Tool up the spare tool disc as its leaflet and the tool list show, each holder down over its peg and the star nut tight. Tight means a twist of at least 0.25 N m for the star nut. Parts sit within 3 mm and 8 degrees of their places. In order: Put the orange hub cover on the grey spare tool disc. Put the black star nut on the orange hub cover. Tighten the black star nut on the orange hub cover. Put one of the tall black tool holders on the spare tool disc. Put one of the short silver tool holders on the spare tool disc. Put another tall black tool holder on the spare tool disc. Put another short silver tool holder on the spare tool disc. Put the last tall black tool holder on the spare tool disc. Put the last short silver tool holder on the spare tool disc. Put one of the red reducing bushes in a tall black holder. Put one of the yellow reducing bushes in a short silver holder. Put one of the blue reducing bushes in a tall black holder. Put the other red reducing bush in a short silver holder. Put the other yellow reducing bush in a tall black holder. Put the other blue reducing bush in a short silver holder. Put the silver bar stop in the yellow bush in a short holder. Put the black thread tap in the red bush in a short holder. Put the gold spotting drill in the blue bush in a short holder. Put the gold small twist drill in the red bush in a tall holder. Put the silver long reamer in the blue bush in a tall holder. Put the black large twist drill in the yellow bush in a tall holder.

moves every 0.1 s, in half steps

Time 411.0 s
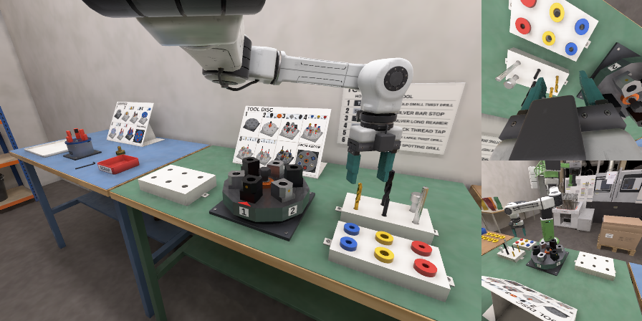C521 R575562372500600500400500495067e493490377

hold
hold
hold
hold
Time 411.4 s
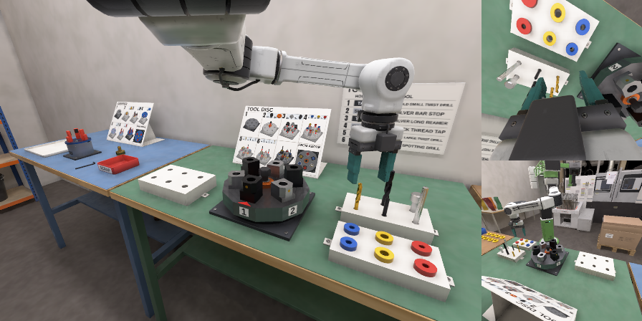C521 R575562372500600500400500495067e493490377

R506486491500482500500
R515476481500460500482
R525490471500436500500
R532514462500418500500e536516496
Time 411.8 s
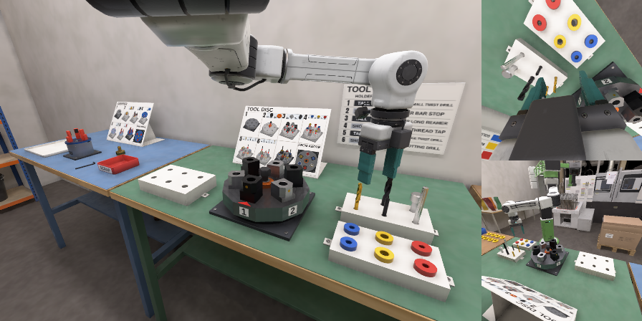C521 R579560367500600500409500460066e496491377

R535530457500410500500e541526493
R535538457500408500500e541536489
R533542458500408500500e540538487
R533546458500408500500
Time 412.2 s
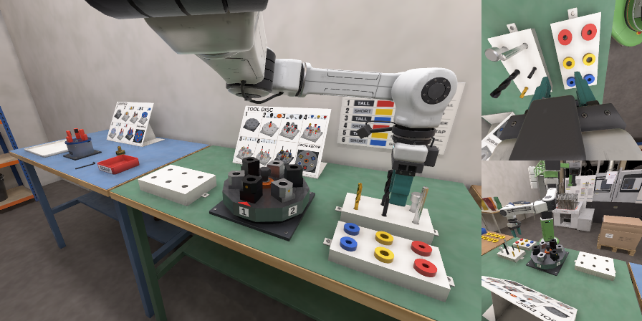C521 R585567359500600500447500415049e505497375

R535550459500408500500
R535552459500408500500
R534556460500412500500e538548475
R530560462500420500500e534544474
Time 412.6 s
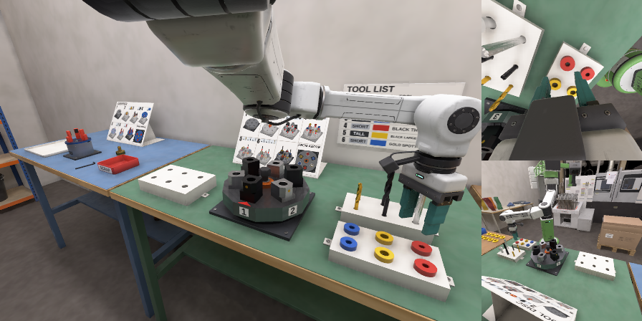C521 R594581349500600500520500402049e514509370

R520554474502444500500
R510542486502470500500
R503522495500488500500
hold
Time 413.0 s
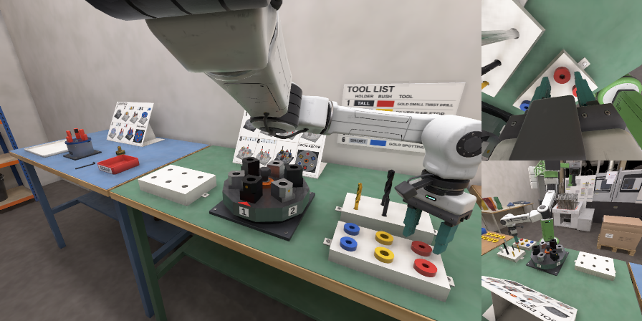C521 R596588346499600500540500408049e517515366

hold
hold
R500510500
R502522500
R502524500
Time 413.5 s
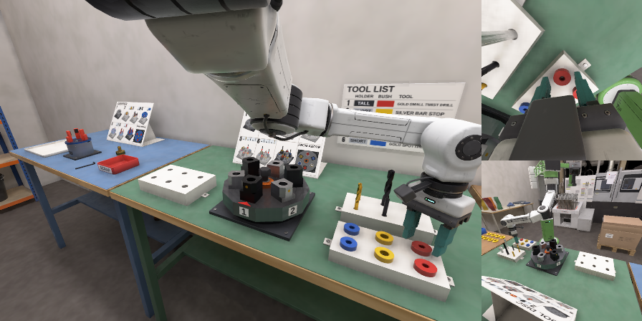C521 R596590346500600500540500408049e517516365

R500518500
R500510498
hold
hold
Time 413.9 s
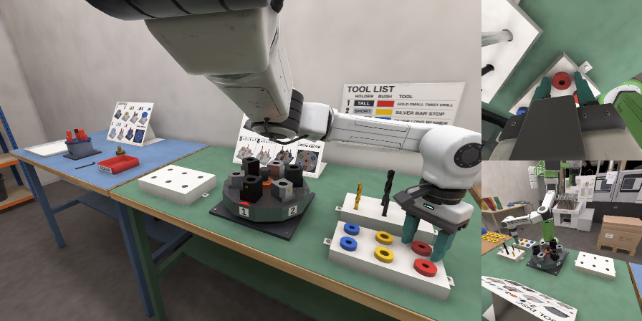C521 R596593346500600500540500408049e518517364

R500498500500500500460
R500500500500500500460
R500500500500500500460
hold
R500498500500500500460
R500498500500500500463
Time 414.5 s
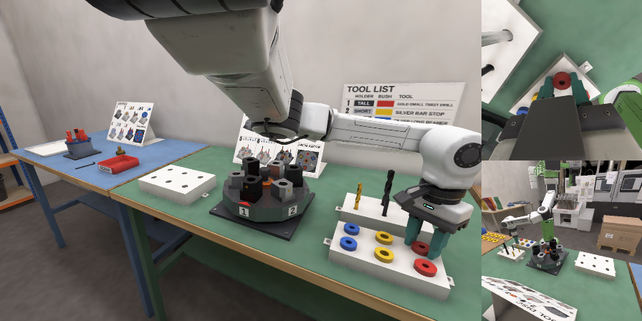C521 R596593346500600500540500408036e518517364

R500494500
R500472500
R500448500
R494434503e491464520
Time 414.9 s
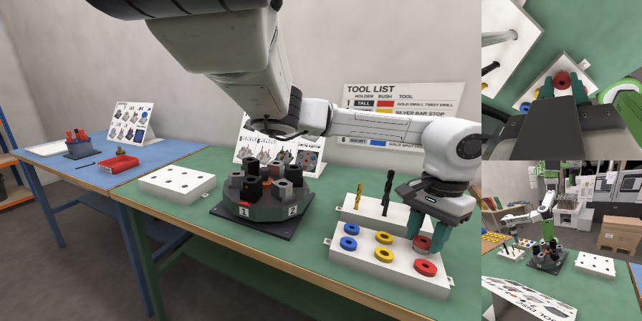C521 R596588346500600500540500408035e517515366

R483430509e482460524
R457432522500500500500
R431440534
R414448543
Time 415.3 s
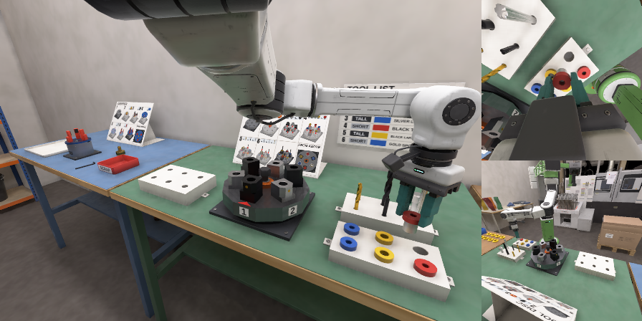C521 R587573351500600501540500408035e507508371

R409456546e404474519
R407462547e401472513
R405464547e399474506
R405466549e398474500
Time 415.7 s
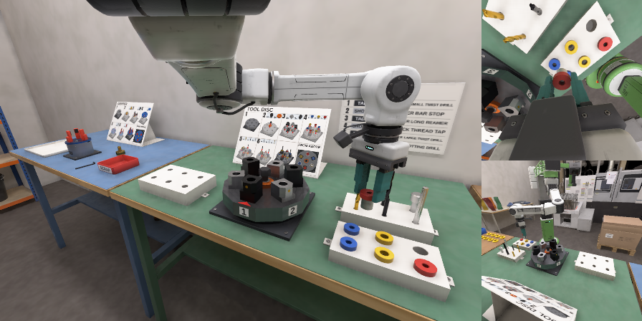C521 R567565361500600500540500408035e486502374

R405468549e399474493
R405470549e398478485
R405470547e401478479
R405472547e404476474
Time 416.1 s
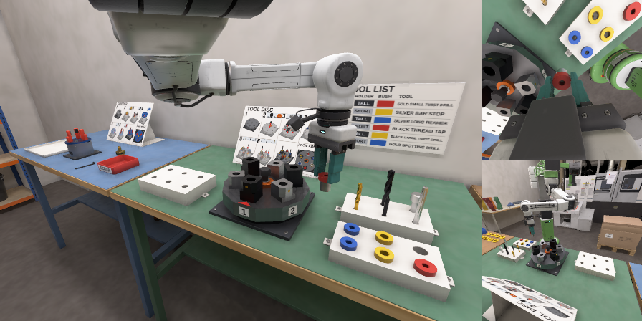C521 R546558372500600500540500408035e464497371

R403474548e409474469
R403476550e415472466
R403478551
R403486550
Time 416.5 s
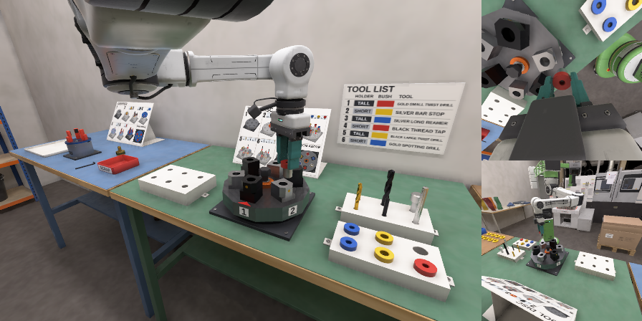C521 R525553382500600500540500408035e445492363

R403492550
R414508544
R431522534e460500468
R459532519
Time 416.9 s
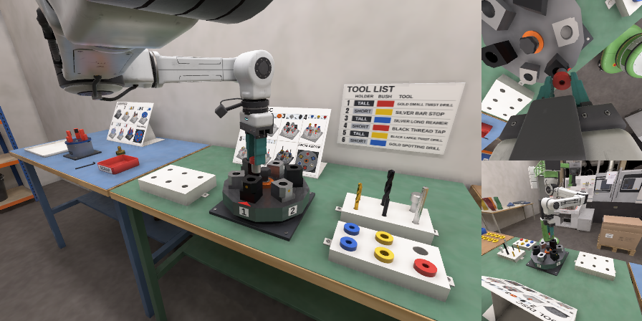C521 R508554391500600500540500408035e433492355

R483532509
R498520502
R500506500
hold
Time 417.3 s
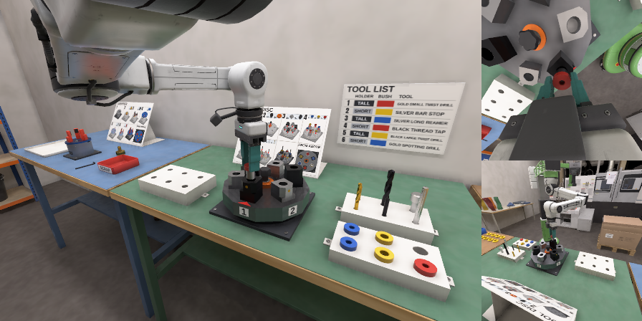C521 R505560393500600500540500408035e432494354

hold
R500506500
R500514500
R500524500
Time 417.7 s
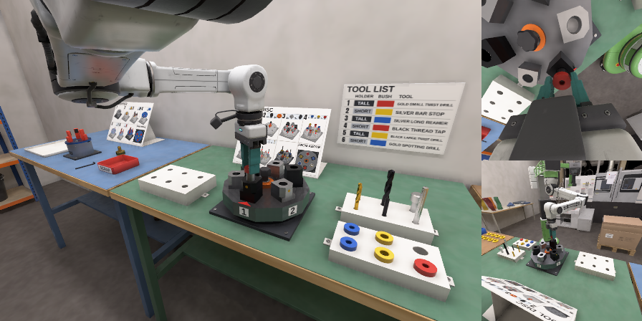C521 R505562393500600500540500408035e432495354

R500530498
R500530500
R500524500500500500516
R500514500
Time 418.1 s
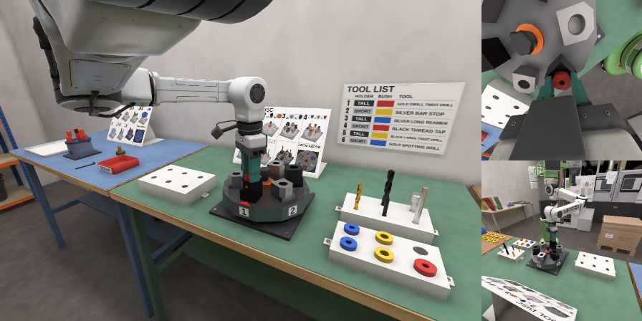C521 R505568393500600501540500408036e433499353

hold
hold
hold
hold
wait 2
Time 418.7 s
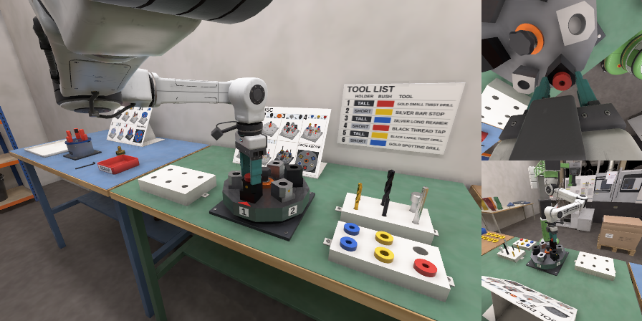C521 R505568393500600501540501408051e433499353

R502474498
R507448495
R528444485e509468517
R552456475500500500497e527478528
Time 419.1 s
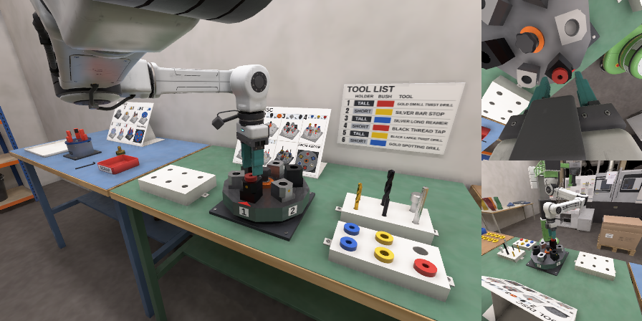C521 R507560392500600501540501408051e434495354

R577478464e545494537
R592498455e562508542
R597512452e572516542
R597522450e574522538
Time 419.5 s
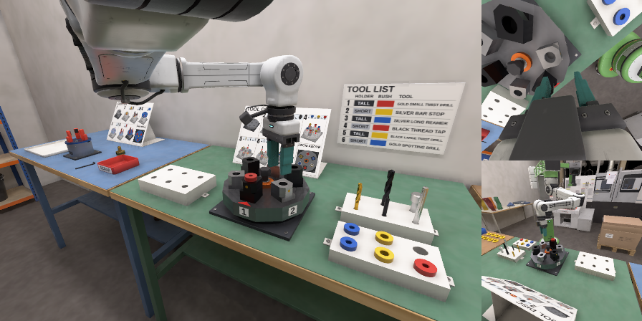C521 R526558383500600501540501408048e446495363

R595528453
R595530453
R593534453
R593536453
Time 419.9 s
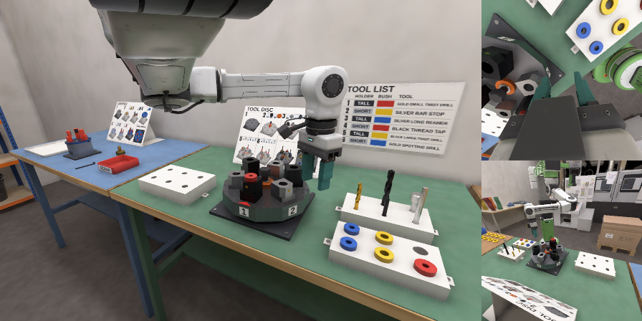C521 R546565373500600501540501408048e464502370

R594538455e592526516
R592540455e593526510
R590544456e592530502
R588546456e591530496
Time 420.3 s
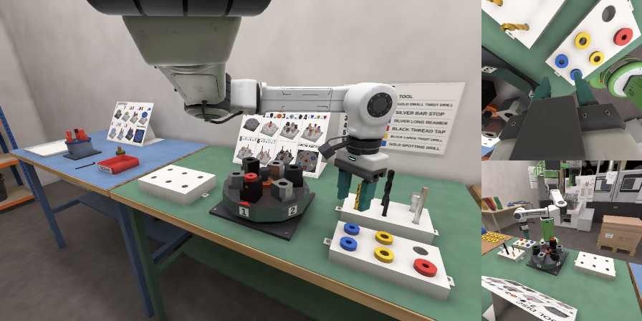C521 R566574363500600500540501408048e485508372

R578550460
R565552466
R541548479
R519538493
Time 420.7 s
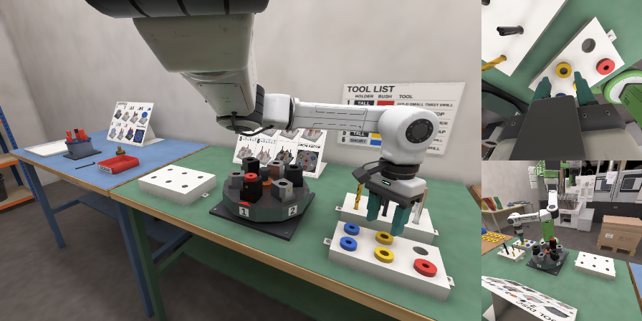C521 R580585356499600501540501408048e500515369

R508520497
hold
R500500500
hold
hold
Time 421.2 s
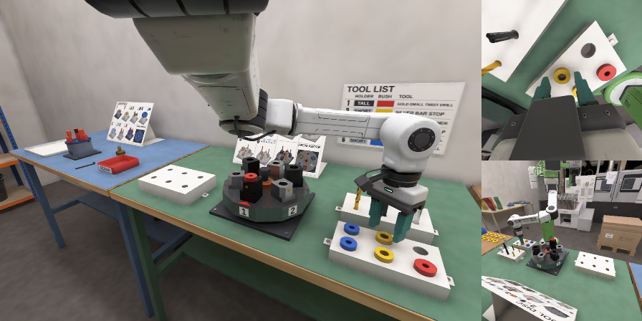C521 R581588356500600501540501408048e501516368

hold
R498510500
R498522500
R500524498
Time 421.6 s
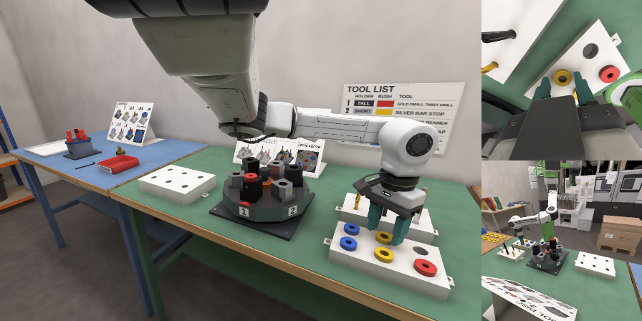C521 R581591356500600501540501408048e500518368

R502518498
hold
R500502502
R500500502500500500460
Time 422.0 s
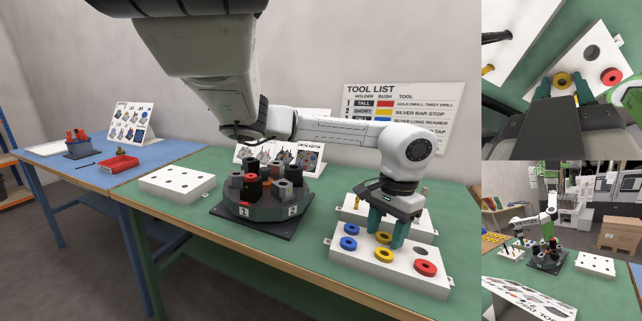C521 R581593356500600501540501408048e501519367

R500500500500500500460
R500498498500500500460
R500498500500500500460
R500500500500500500464
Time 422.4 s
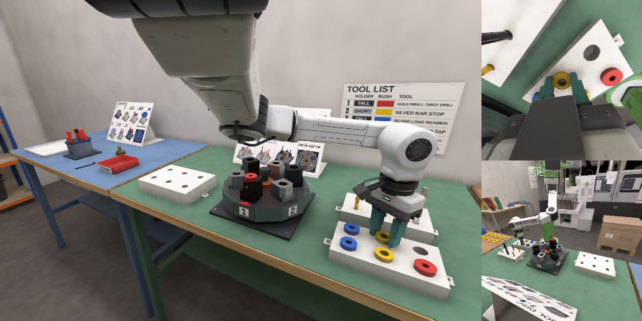C521 R581593356500600500540500408036e501519367

hold
R500496500
R500474500e499482508
R498448500e498470514
R496432503e493466517
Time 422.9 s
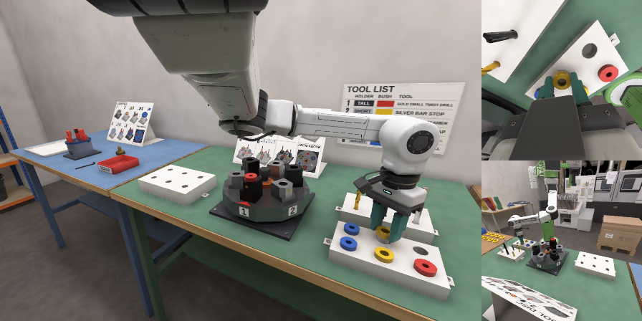C521 R581588356500600501540501408035e500516369

R487428508e485466517
R466428524e460464517
R442434541e436464515
R425444550e421464512
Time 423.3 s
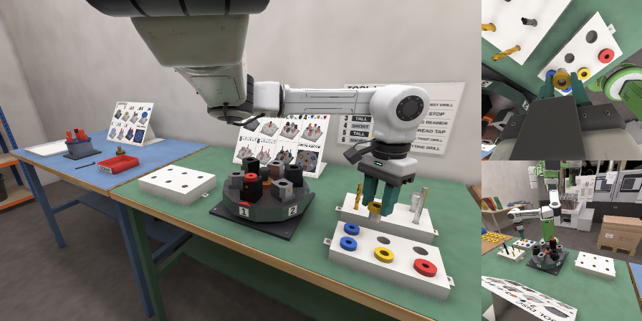C521 R574573361500600501540501408035e492508372

R420452555
R417458557
R415462558
R413466560
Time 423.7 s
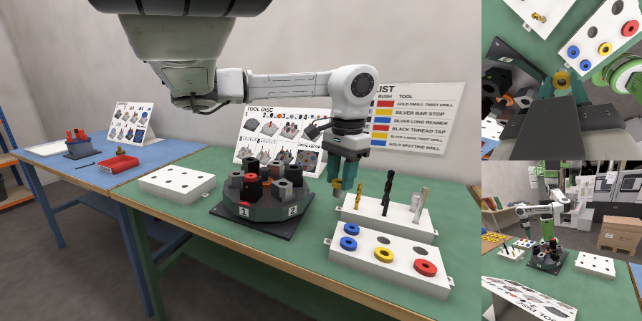C521 R556563373500600501540500408035e473502372

R413470560e420472486
R413474560e422472481
R413482560e429478478
R422496554e441486478
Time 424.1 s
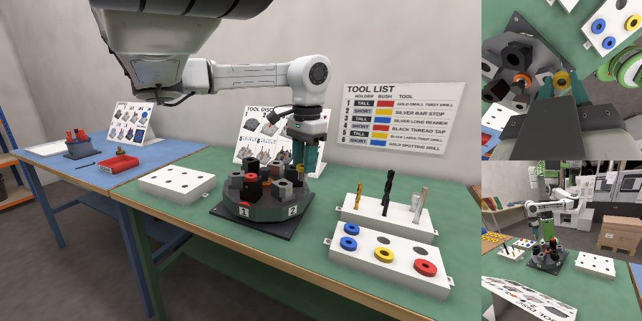C521 R537558386500600501540500408035e456497368

R438512541
R464526525
R484530511
R496520503
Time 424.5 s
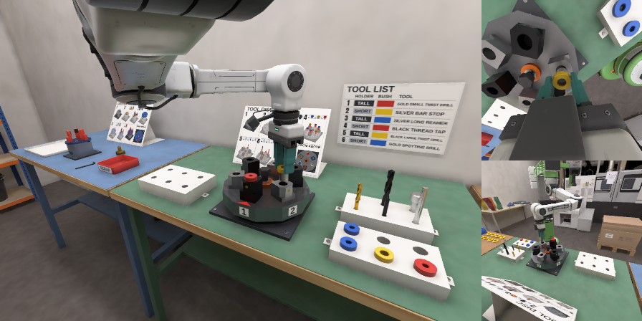C521 R528563392500600500540500408035e450498365

R500506500
hold
hold
R500506500
R500514500
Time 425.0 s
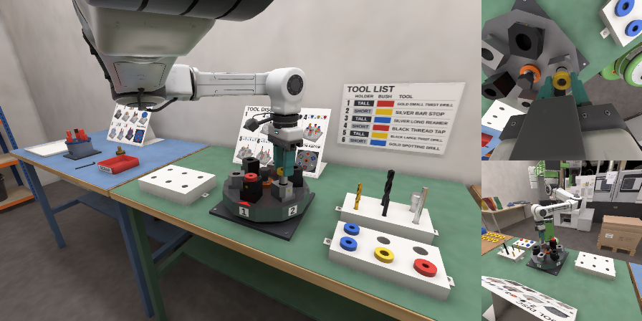C521 R528564392500600501540501408035e450499364

R500524500
R500530498
R500530498
R500524500500500500516
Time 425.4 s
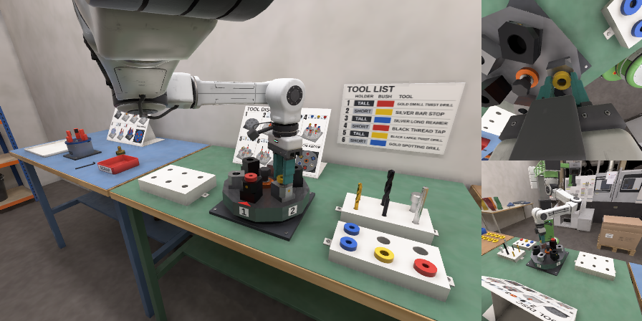C521 R528571392500600501540501408035e450503364

R500514500
hold
hold
hold
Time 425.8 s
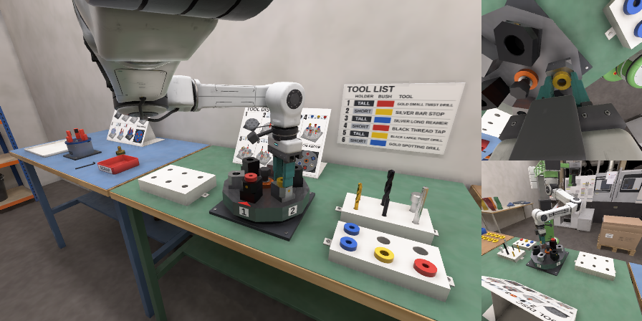C521 R527572393500600500540500408040e451504363

hold
hold
hold
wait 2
R502476498
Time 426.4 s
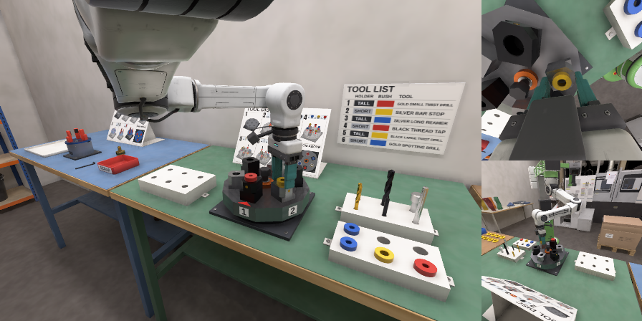C521 R528572392500600500540500408051e451504363

R505454495e499472508
R523458482e513476514
R547476467500500500497e529492517
R567500452e548508520
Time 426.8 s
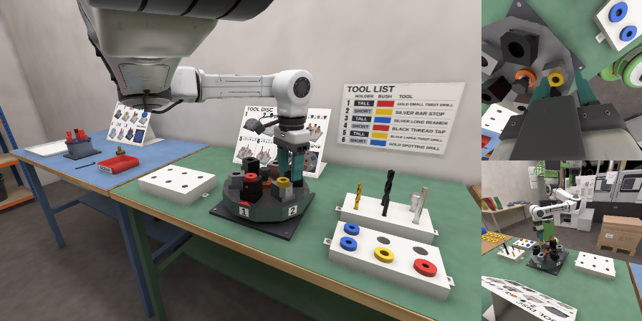C521 R533565389500600501540501408051e453500366

R579518443
R583532441
R581538441
R579544441
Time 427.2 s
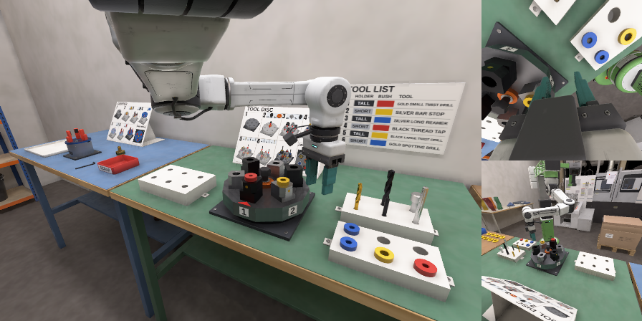C521 R550571376500600500540500408048e468506370

R575550444e574532505
R565556454
R552558462
R530550476
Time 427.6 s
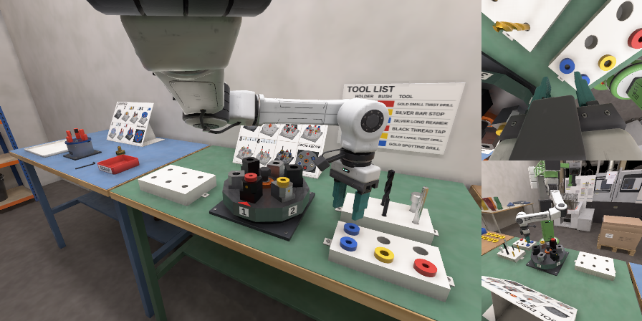C521 R564583366500600500540500408048e483513370

R514538489
R504520497
R500506500
hold
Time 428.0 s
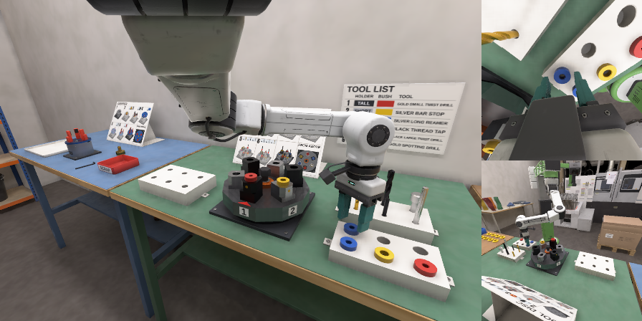C521 R566588365500600500540500408048e485516368

hold
R500510500
R500522500
R500524498
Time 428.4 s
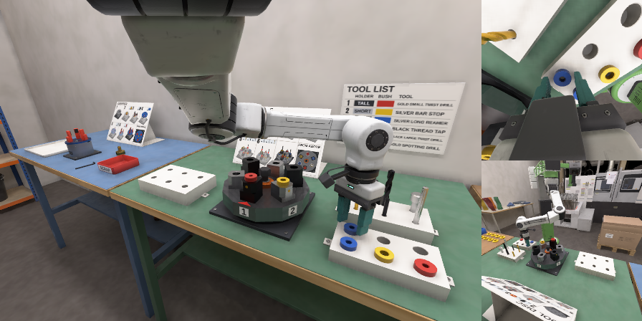C521 R566591365500600500540500408048e485518368

R500518500
hold
R500502500
R500500500500500500460
R500500500500500500460
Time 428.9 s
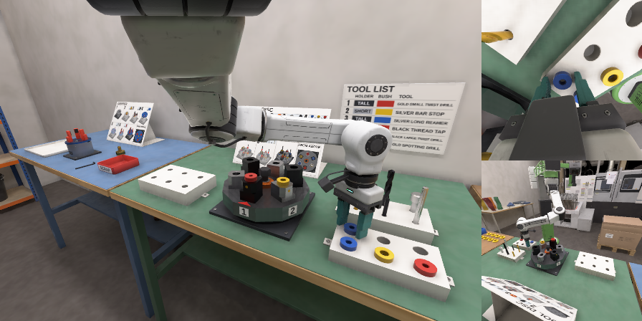C521 R566593365500600500540500408048e485519367

R500498500500500500460
hold
R500498500500500500460
R500500500500500500464
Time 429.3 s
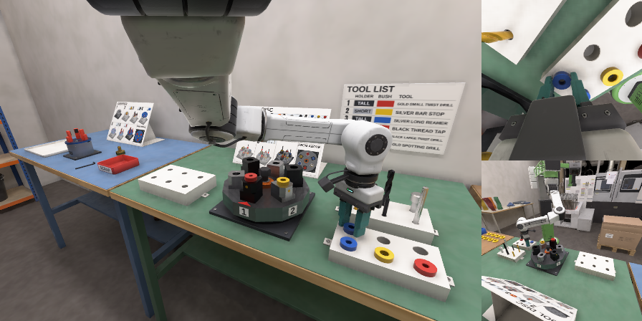C521 R566593365500600500540500408036e485519367

R500496500
R500476500e501482508
R500452500
R500436502
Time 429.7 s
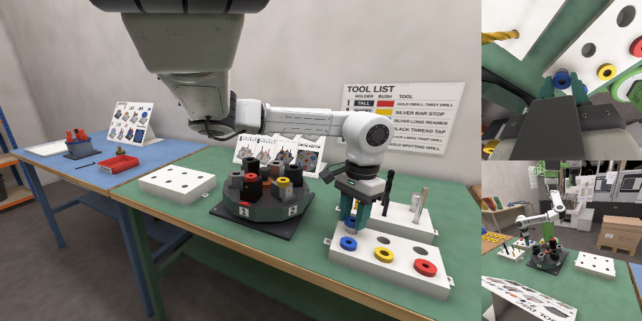C521 R566586365500600500540500408035e484516369

R495432507
R486428527
R474428547e472454515
R464434563e464454512
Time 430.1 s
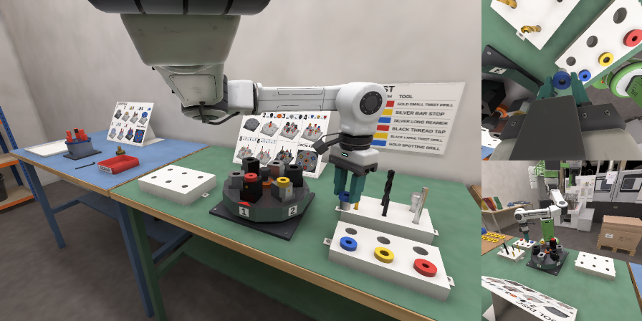C521 R563573371500600500540500408035e481508371

R458444572e459460507
R457450577e462464505
R457452579e468464504
R455458579e470468501
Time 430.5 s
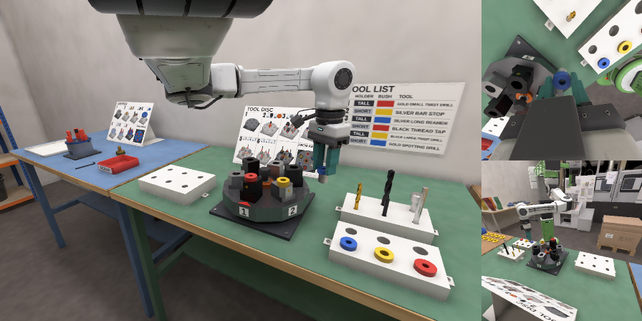C521 R553560389500600500540500408035e472500373

R453460581e474470501
R454466583e478474500
R455474581e484478501
R461492568e490490500
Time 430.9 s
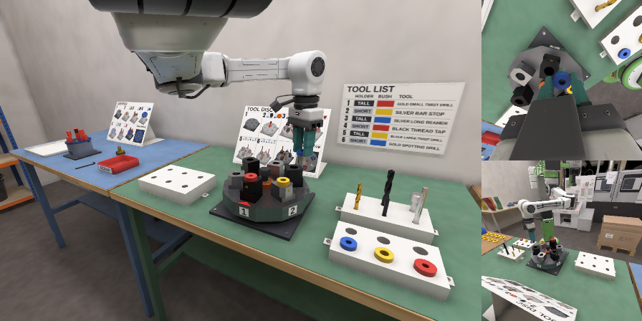C521 R544555405500600500540500408035e468494373

R471510552e496500499
R483524529
R494528511
R500518500
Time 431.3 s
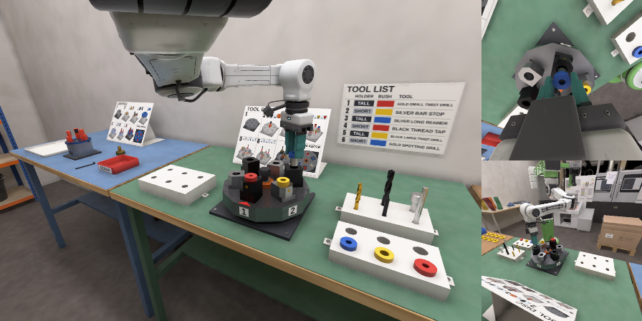C521 R540559412500600500540500408035e467496372

R500506498
hold
R500498500
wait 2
R502506500
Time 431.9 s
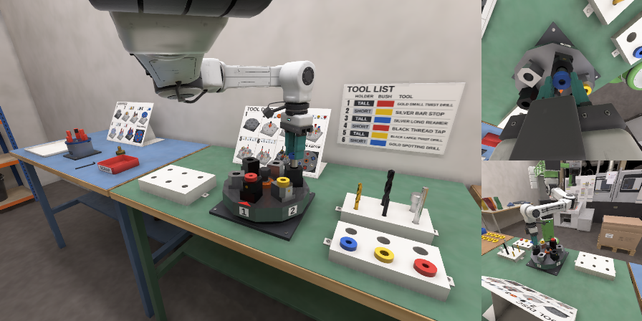C521 R539560412500600500540500408035e467496372

R502514500
R500524500
R500530500
R500528500
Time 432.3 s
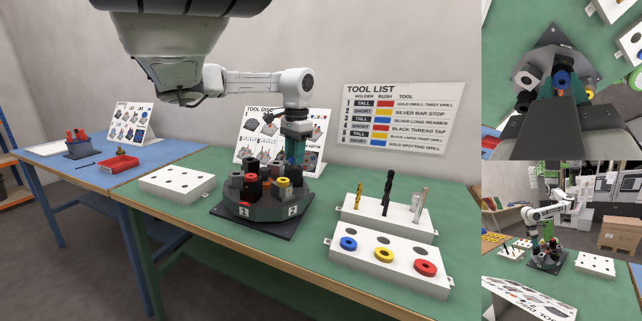C521 R540565412500600500540500408035e468499372

R500524500500500500516
R500514500
hold
hold
